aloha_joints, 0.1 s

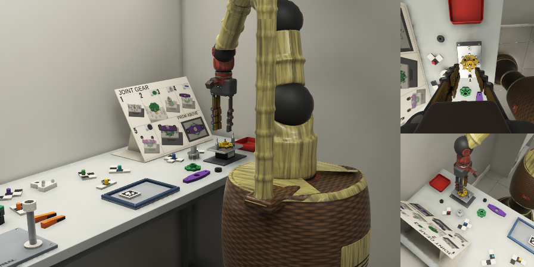R joints 34 17 30 86 1 47 52, 528 -330 133, 1 0 -100, -100 -7 -1, 42. Torso joints 244. Camera -707 1163 599, 65 -72 -25, -74 -67 -1
[0.592, 0.297, 0.519, 1.497, 0.015, 0.814, 0.900, 0.32, 0.244]

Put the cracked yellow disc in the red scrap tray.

[0.601, 0.303, 0.528, 1.502, 0.005, 0.800, 0.897, 0.32, 0.244]
